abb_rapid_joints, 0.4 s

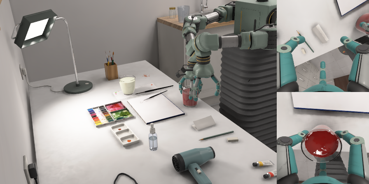R joints 88 -8 -107 62 -115 84 -16, 553 106 64, 12 1 -99, -45 -89 -6, 78, tips 0 -50 146, 39 21 146, -40 23 146. L joints 92 39 -93 67 -122 108 -97, 610 319 165, 0 -1 -100, 0 -100 1, 106, tips 0 60 146, 53 -31 147, -53 -30 146. Torso joints 323. Camera 1290 1393 753, -30 -86 -41, -93 36 -8
T_ROB_R: MoveAbsJ [88.0,-7.9,-107.5,62.4,-115.1,84.3,-15.7], vmax, fine, tool0;
T_ROB_R: g_MoveTo 77.8;
T_ROB_R: Set_thumb [0.0,-50.0,146.2];
T_ROB_R: Set_index [39.1,21.2,146.2];
T_ROB_R: Set_middle [-39.7,23.4,146.3];
T_ROB_L: MoveAbsJ [92.3,38.7,-93.0,66.5,-122.2,108.0,-97.0], vmax, fine, tool0;
T_ROB_L: g_MoveTo 105.7;
T_ROB_L: Set_thumb [0.0,60.5,146.4];
T_ROB_L: Set_index [52.9,-30.6,146.5];
T_ROB_L: Set_middle [-52.8,-30.5,146.3];
Set_torso [323.5];

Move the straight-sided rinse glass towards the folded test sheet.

T_ROB_R: MoveAbsJ [87.8,-8.0,-107.6,62.4,-115.3,84.1,-15.5], vmax, fine, tool0;
T_ROB_R: g_MoveTo 82.5;
T_ROB_R: Set_thumb [0.0,-53.4,146.3];
T_ROB_R: Set_index [41.8,22.9,146.3];
T_ROB_R: Set_middle [-42.3,24.9,146.4];
T_ROB_L: MoveAbsJ [92.3,38.6,-93.0,66.4,-122.2,108.0,-97.0], vmax, fine, tool0;
T_ROB_L: g_MoveTo 106.1;
T_ROB_L: Set_thumb [0.0,60.4,147.2];
T_ROB_L: Set_index [53.0,-30.6,146.2];
T_ROB_L: Set_middle [-53.1,-30.7,146.3];
